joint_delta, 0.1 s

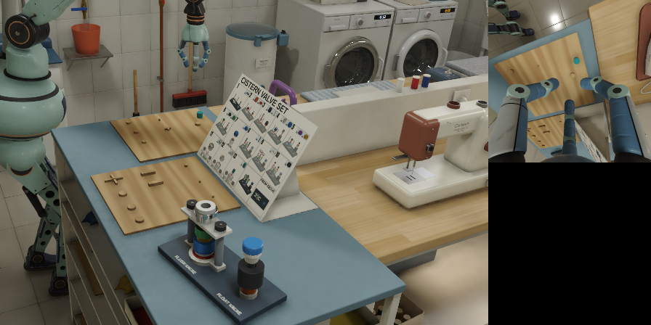R joints 34 36 65 3 74 8, 504 -334 212, 0 0 -100, 73 -68 0, 39, tips 0 -27 146, 24 14 146, -24 14 147. Torso joints 301. Base. Camera -127 -2184 902, 37 80 -48, 92 -38 6

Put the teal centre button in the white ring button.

R502493509502496498501t500500500i500500500m500500501 B521502500
